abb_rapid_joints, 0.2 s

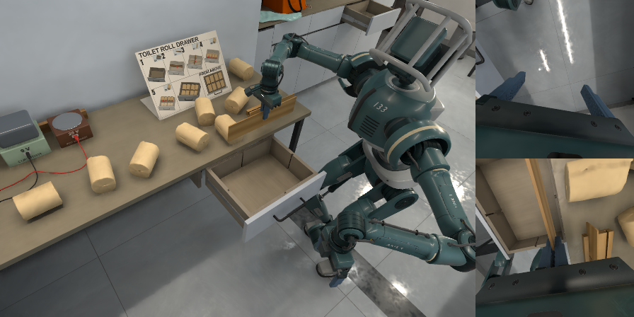R joints 96 36 -85 100 -83 98 35, 453 -138 951, -1 -1 -100, 50 -87 0, 4. L joints 15 82 -10 107 84 -97 19, 370 459 875, 0 0 -100, 0 100 0, 110. Torso joints 311. Base. Camera 742 817 1727, -14 -68 -72, -99 13 7
T_ROB_R: MoveAbsJ [96.3,36.4,-85.0,100.4,-83.1,98.2,35.0], vmax, fine, tool0;
T_ROB_R: g_MoveTo 3.8;
T_ROB_L: MoveAbsJ [15.2,82.1,-10.1,107.3,84.2,-97.2,18.7], vmax, fine, tool0;
T_ROB_L: g_MoveTo 110.0;
Set_torso [311.3];
Set_base [0.0,0.0,0.0];

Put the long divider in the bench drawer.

T_ROB_R: MoveAbsJ [95.6,28.6,-85.4,95.4,-84.3,97.0,37.5], vmax, fine, tool0;
T_ROB_R: g_MoveTo 0.0;
T_ROB_L: MoveAbsJ [15.1,82.2,-10.1,107.3,84.3,-97.1,18.6], vmax, fine, tool0;
Set_base [-0.1,0.2,0.0];
